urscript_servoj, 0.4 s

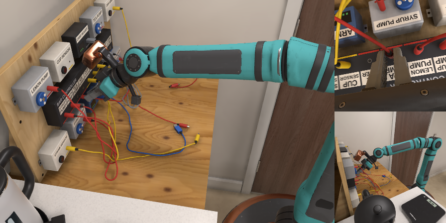R joints 36 -6 110 26 27 -33, 656 -371 155, 74 -28 -61, 36 93 0, 12. Camera 555 428 738, -13 -75 -65, -98 18 -1
servoj([0.6205, -0.1021, 1.9219, 0.4522, 0.4676, -0.5683])
rq_move(228)

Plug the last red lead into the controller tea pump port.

servoj([0.6193, -0.0961, 1.9192, 0.4630, 0.4594, -0.5764])
rq_move(241)
